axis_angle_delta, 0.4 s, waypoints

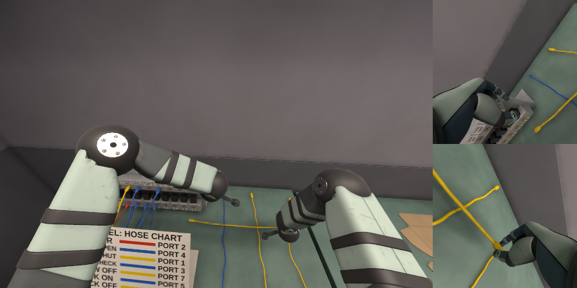R 504 -260 884, 0 -29 -96, 100 -5 2, 2, tips 14 29 104, 14 51 105, 6 38 52, -9 36 47. L 507 66 1072, 2 14 -99, -100 -3 -2, 16, tips 13 -19 105, 13 -59 105, 6 -37 62, -8 -34 56. Base. Camera 143 9 1597, 81 9 -58, 11 -99 0

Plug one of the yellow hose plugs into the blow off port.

right position: -1.4 -5.8 0.3; rotation: -0.91 0.05 -0.40 2.8; gripper: 0.0; thumb: 0.1 1.0 -0.3; index: 0.1 -1.0 -0.3; middle: 0.0 0.0 0.0; ring: 0.0 0.0 0.0
left position: -0.1 -0.5 -5.4; gripper: 1.6; thumb: 0.0 -0.1 -0.1; index: 0.0 0.0 0.0; middle: 0.0 0.0 -0.1; ring: 0.0 0.1 0.0
base: 0.0 0.0 0.0
